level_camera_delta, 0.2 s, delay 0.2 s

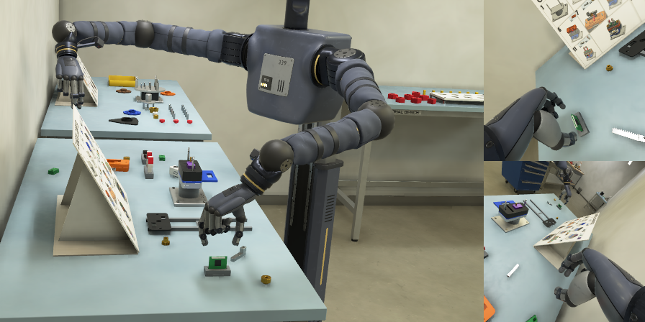R -466 402 1976, 0 100 0, 39 0 -92, 27, tips 15 25 124, 24 68 126, 6 68 125, -10 40 66, -21 39 60. L -5 559 1374, 0 100 0, 98 0 21, 34, tips 15 -13 125, 15 -80 125, 6 -44 74, -10 -40 66, -21 -39 60. Base. Camera 1490, 2 27 96, 100 -8 0

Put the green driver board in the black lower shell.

R500501500500500500500t500500500i500500500m500500500l500500500 L498512499500499500501t500500500i500500500m500500500r500500499l500500500 B500500500
